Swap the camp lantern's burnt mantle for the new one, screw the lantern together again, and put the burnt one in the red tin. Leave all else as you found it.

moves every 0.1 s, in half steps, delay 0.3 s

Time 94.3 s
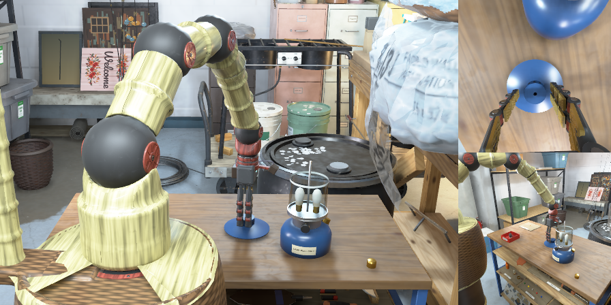C520 R518687614499600500477500403070e491541546

hold
R498496498500500500500
hold
hold
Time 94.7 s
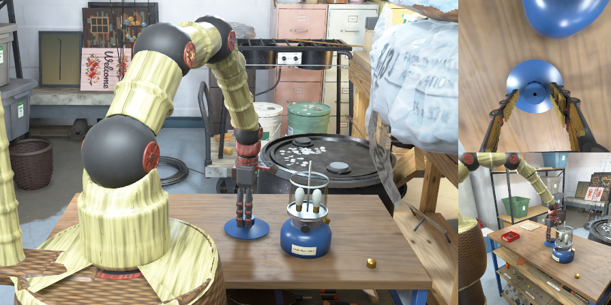C520 R518687614499600501477501403070e491541546

hold
hold
hold
hold
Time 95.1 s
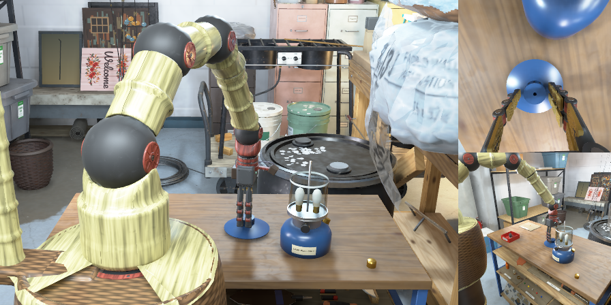C520 R518687614499600501477500403063e491541546

hold
hold
hold
hold
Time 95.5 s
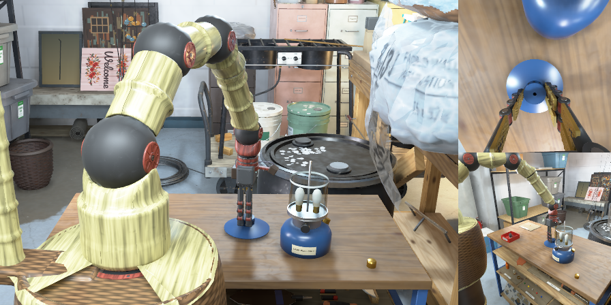C520 R518687614499600501477500403047e491541546

hold
R500478498
R500456498
R502422498
R503402492
R507388491
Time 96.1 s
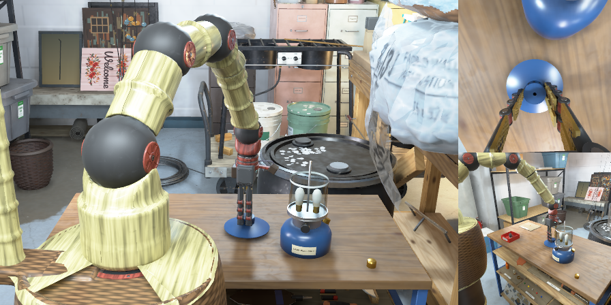C520 R519685614499600501477501403046e491540546

R511390489
R517392487
R523394482
R529394480
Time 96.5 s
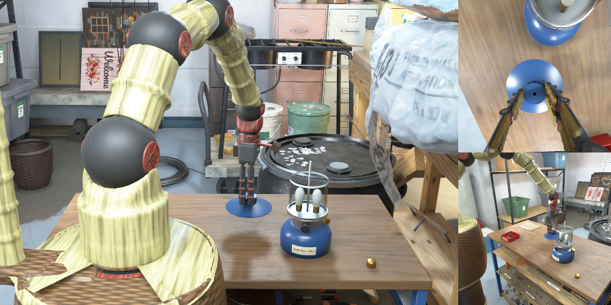C520 R520665613499600501478501403046e489527540

R533396480
R536396473
R542400467
R550406466
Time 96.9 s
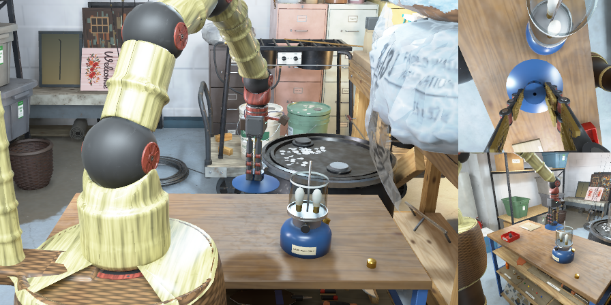C520 R525644610499600501478501403046e489513532

R556414466
R567426461
R575438456
R581452450
